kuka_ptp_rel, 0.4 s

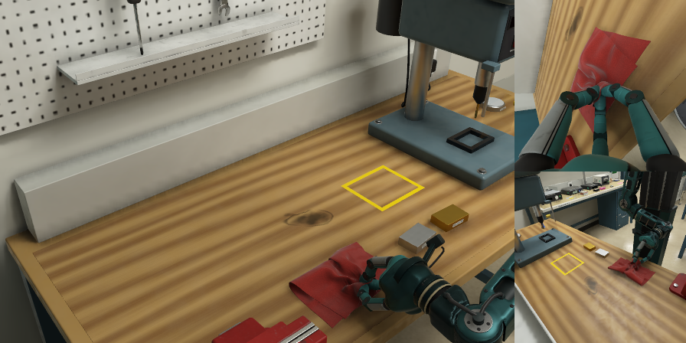R joints -93 -20 93 -89 -99 -73, 297 129 35, 78 -9 -62, -61 7 -79, 0, tips 0 -5 153, 8 5 152, -8 4 151. Torso joints 811. Camera -172 742 760, 66 -51 -54, -62 -79 -1

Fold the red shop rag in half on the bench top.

PTP_REL {A1 -0.15, A2 -1.62, A3 0.14, A4 0.33, A5 3.42, A6 1.60}
GRIP(45.8)
